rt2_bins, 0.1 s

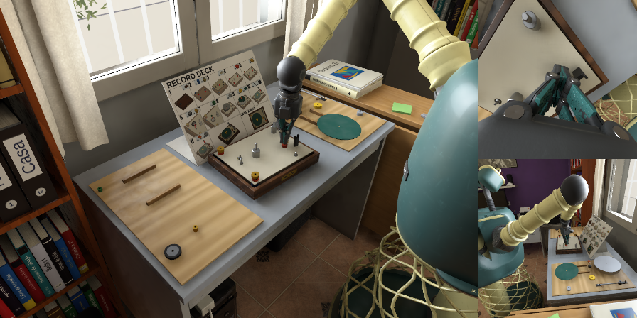R 553 -176 93, 0 0 -100, -100 2 0, 0. Base. Camera 383 780 734, 26 -75 -61, -95 -33 -1

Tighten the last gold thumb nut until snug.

0 128 128 130 128 128 127 255 128 128 128
